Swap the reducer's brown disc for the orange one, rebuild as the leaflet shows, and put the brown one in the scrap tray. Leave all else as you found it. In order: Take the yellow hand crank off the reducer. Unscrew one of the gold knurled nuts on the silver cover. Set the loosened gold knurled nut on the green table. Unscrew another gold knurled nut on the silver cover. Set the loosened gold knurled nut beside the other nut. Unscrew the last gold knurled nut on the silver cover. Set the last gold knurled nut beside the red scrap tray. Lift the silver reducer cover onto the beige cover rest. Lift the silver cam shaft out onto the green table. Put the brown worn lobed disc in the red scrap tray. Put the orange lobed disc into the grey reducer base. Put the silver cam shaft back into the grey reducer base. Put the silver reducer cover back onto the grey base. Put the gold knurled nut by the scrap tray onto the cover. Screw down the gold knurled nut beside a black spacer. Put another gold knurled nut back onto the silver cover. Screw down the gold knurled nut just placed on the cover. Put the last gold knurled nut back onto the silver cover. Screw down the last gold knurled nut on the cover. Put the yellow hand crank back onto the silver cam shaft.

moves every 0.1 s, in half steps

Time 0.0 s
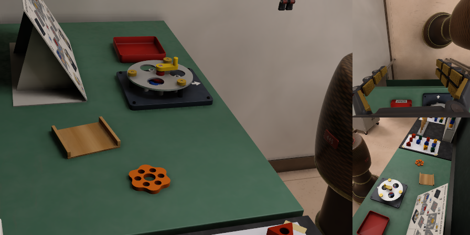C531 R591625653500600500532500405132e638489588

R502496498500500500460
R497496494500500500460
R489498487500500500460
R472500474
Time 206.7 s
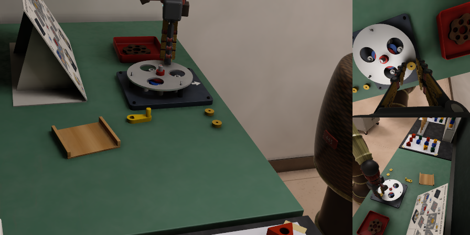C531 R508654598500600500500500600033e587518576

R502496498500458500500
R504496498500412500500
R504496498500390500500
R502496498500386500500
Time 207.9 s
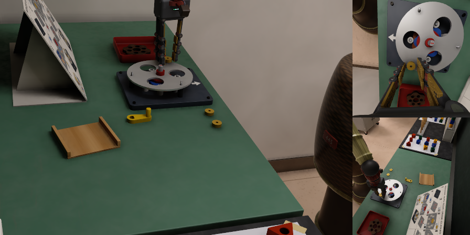C531 R508654598500600500416500446034e586518576

R502496498500386500500
R502496500500386500500
R502496500500386500500
R502496500500386500500
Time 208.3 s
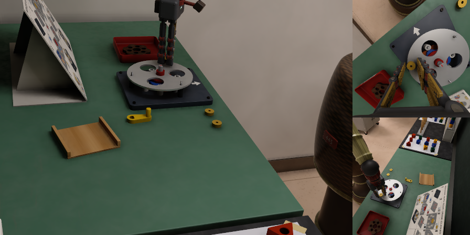C531 R508654598500600500483500402034e586518576

R502496498500386500500
R502496498500386500500
R502496498500386500500
R502496498500386500500
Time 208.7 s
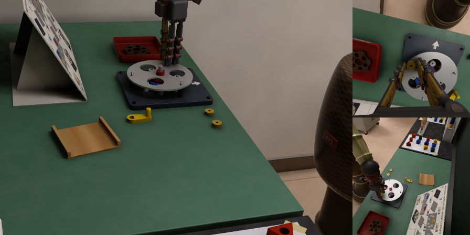C531 R508654598500600500560500420034e586518576

R502496498500386500500
R504496498500386500500
R504496498500386500500
R502496500500386502500
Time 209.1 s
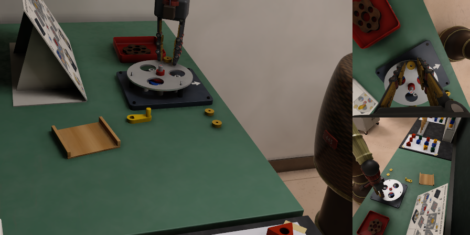C531 R508654597501600500600499490034e586518576

R502496500500386502500
R502496498500386500481
R502496498500386500500
R502498498500394500500
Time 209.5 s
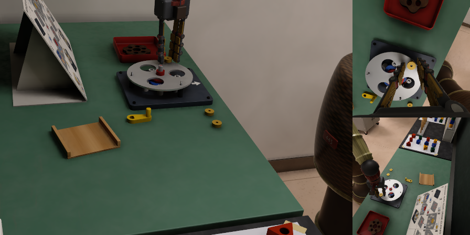C531 R508654598500600500581500558034e586518576

R504496498500432500500
R504496498
hold
hold
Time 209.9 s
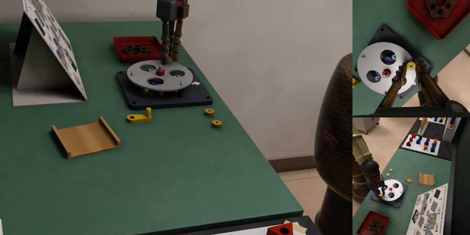C531 R508655598500600500552500586024e587518576

hold
hold
R502494498500546502500
R502494498500590502500
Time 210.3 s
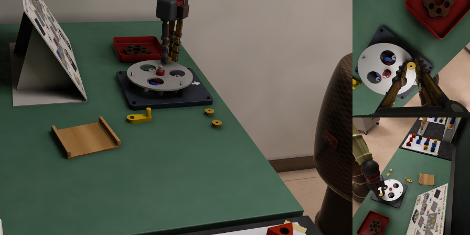C531 R508655598500600500554500584023e587518576

R502494498500612500500
R502494498500614500500
R502494498500614500490
R502494498500614500500
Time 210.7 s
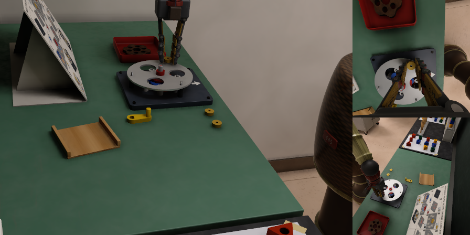C531 R508655598500600500598500520023e587518576

R502494498500614500500
R502494498500614500500
R502494498500614500500
R502494498500614500500
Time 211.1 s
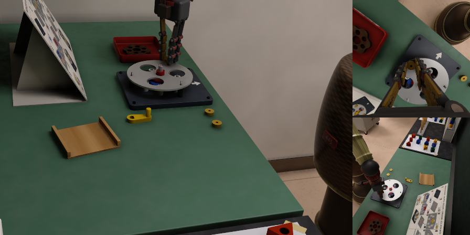C531 R508655598500600500575500434023e587518576

R504494498500614500500
R504494498500614500500
R504494498500614500500
R504494498500614500500
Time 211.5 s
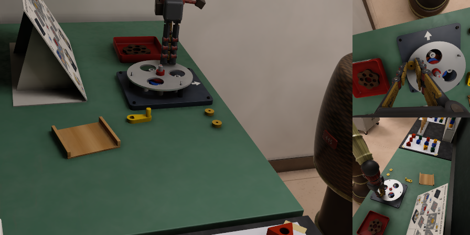C531 R508655598500600500503500400023e587518576

R504494498500614500500
R504494498500614500500
R504494498500614500500
R504494496500614500500
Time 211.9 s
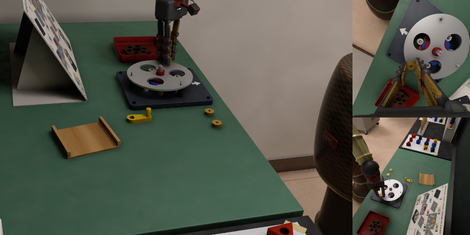C531 R508655598500600500436500423023e586518576

R504494496500616500500
R504494496500616500500
R502494496500614500500
R502494496500614500500
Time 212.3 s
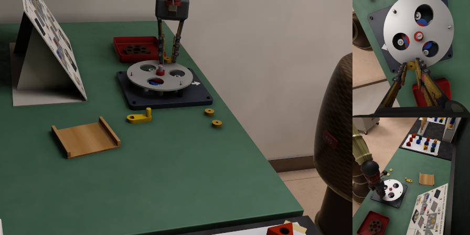C531 R508655598500600500400500505023e586518576

R502494496500614500500
R502494496500614500500
R502494496500614500500
R502494496500614500515
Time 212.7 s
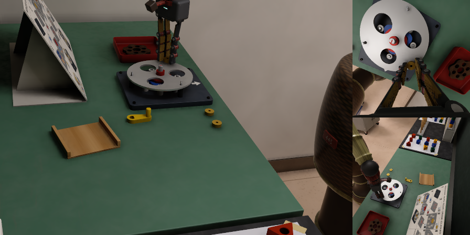C531 R508655598500600500436500577023e586518576

R502494496500614500511
R502494496500606500500
R502494498500568500500
R502496498500520500500
